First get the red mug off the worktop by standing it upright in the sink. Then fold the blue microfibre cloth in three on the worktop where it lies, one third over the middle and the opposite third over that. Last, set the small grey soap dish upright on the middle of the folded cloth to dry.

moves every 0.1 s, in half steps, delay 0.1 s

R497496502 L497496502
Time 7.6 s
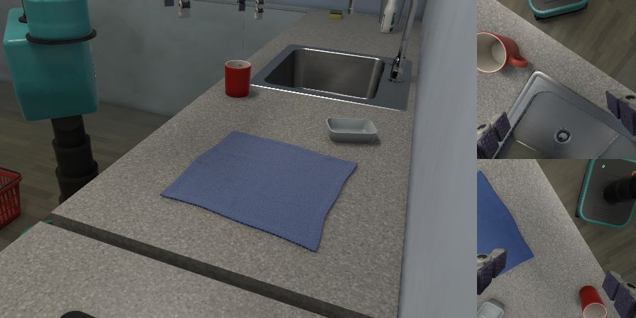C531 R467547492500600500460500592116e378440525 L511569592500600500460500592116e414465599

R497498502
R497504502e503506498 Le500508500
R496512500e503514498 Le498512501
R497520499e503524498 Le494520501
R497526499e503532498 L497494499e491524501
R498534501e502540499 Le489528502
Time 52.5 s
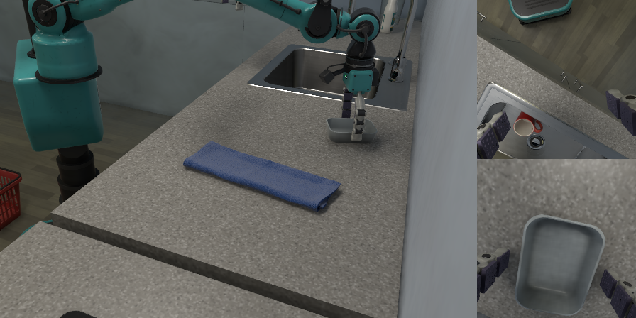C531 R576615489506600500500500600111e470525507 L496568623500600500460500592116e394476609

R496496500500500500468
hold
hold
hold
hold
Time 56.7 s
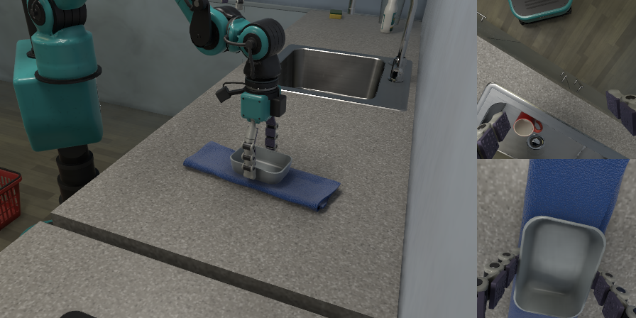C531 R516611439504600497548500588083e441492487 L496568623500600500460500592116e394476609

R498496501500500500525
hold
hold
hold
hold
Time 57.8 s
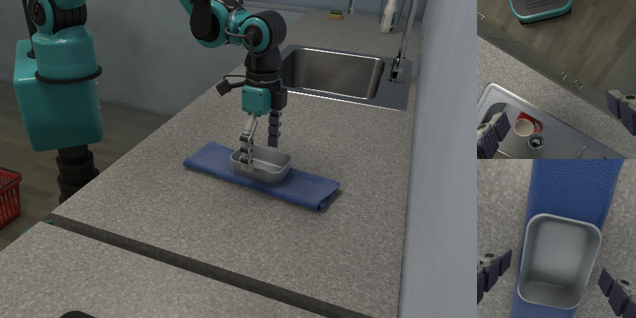C531 R516604439504600497548500588108e437487490 L496568623500600500460500592116e394476609

R456396529
R450406533
R450418530
R461440524
R476466514
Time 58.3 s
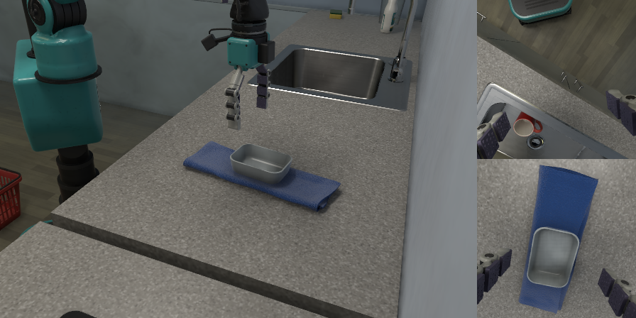C531 R507584445504600497548500588108e423476498 L496568623500600500460500592116e394476609

hold
hold
hold
hold
hold
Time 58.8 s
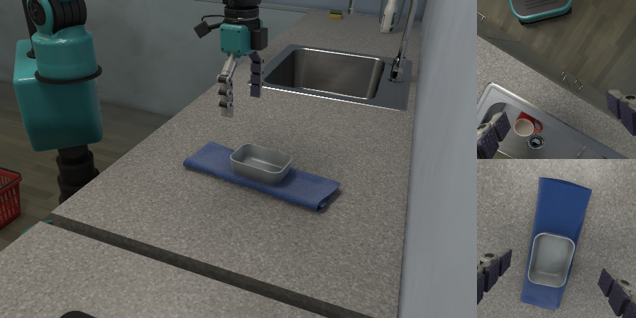C531 R506581446504600497548500588108e422475499 L496568623500600500460500592116e394476609

hold
hold
hold
hold
hold
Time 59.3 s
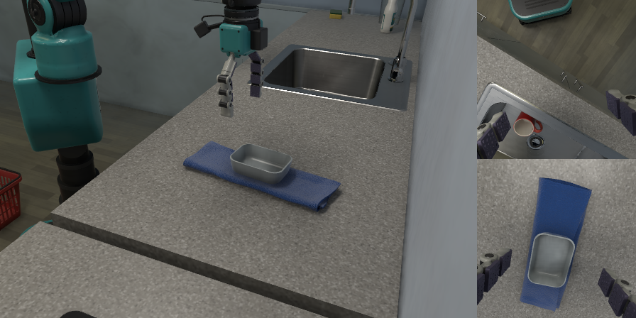C531 R506581446504600497548500588108e422475499 L496568623500600500460500592116e394476609

hold
hold
hold
hold
hold
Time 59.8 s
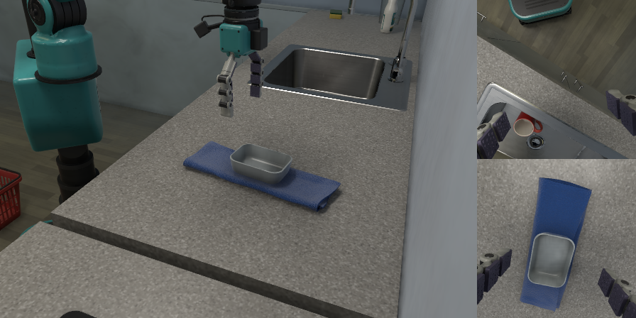C531 R505581446504600497548500588108e422475499 L496568623500600500460500592116e394476609

done
